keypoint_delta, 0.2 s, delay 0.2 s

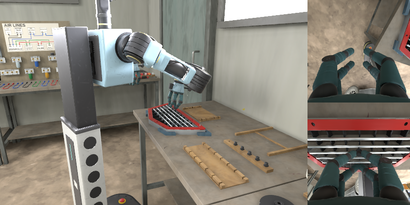R 103 379 1182, -25 97 -8, 31 0 -95, 7, tips 19 -11 131, 19 12 131, -19 6 130, -19 -5 130. L -144 304 1487, 0 100 0, 62 0 -79, 20, tips 19 18 131, 19 -18 131, -19 -18 131, -19 18 131. Base. Camera 467, -1 29 96, 100 2 0

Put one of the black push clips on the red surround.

R438500589502499495497500509t500513494i500480490m500483491r500516491 L500500500502500497497500504t500500500i500499500m500500500r500500500
